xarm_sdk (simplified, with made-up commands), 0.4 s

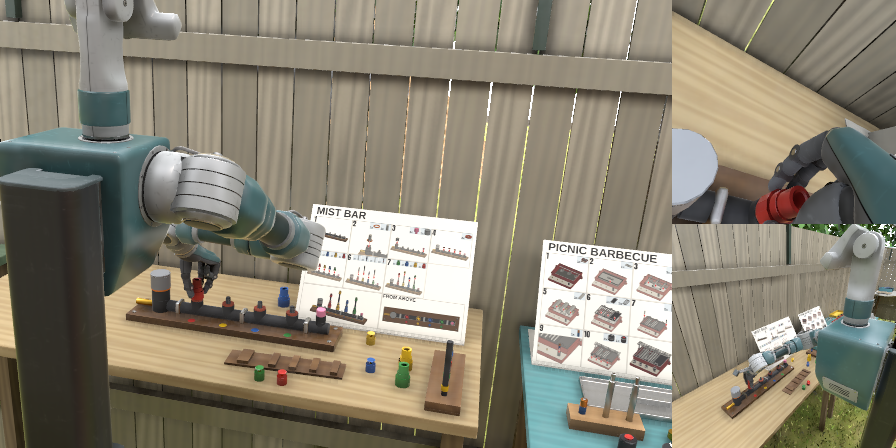R 527 67 84, 0 1 -100, 96 -28 0, 22, tips 14 26 124, 24 62 125, 5 65 125, -10 43 56, -22 42 51. Base. Camera -869 -568 745, 93 20 -30, 22 -97 5
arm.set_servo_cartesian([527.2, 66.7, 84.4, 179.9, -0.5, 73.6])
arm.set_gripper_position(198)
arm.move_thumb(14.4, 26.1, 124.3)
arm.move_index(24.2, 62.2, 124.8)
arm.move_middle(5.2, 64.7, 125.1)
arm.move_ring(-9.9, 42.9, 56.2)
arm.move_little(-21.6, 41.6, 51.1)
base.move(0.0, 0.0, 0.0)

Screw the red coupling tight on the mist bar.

arm.set_servo_cartesian([528.0, 66.4, 84.8, 179.9, 0.2, 61.5])
arm.set_gripper_position(66)
arm.move_thumb(17.4, 53.3, 115.2)
arm.move_index(21.8, 49.5, 120.2)
arm.move_middle(5.1, 51.3, 119.1)
arm.move_ring(-10.0, 43.2, 56.1)
arm.move_little(-21.2, 41.6, 51.1)
